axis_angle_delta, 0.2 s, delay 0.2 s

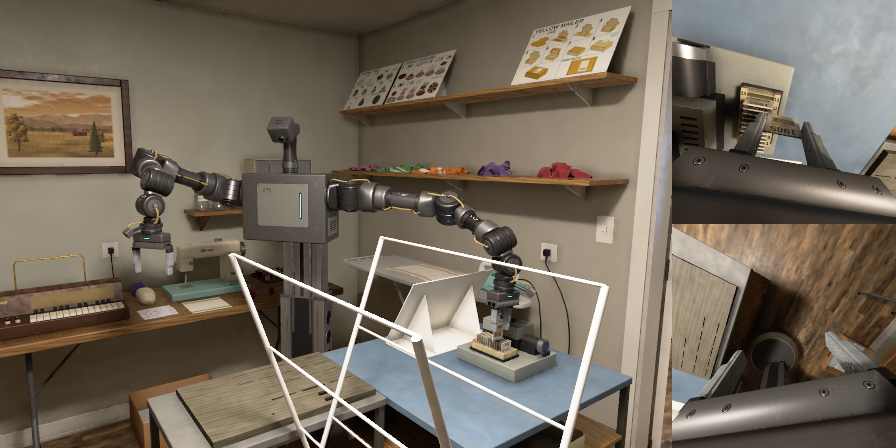R 579 -255 1146, 0 0 -100, 0 -100 0, 110. L 265 817 964, 6 -5 -100, 79 -61 8, 49. Base. Camera 1836 760 1502, -94 -30 -14, -30 95 0

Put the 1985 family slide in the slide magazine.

right position: 0.1 0.0 0.0
left position: -2.4 3.6 -2.9; rotation: 0.38 0.10 0.92 0.4; gripper: 4.5
base: 0.0 0.0 0.0
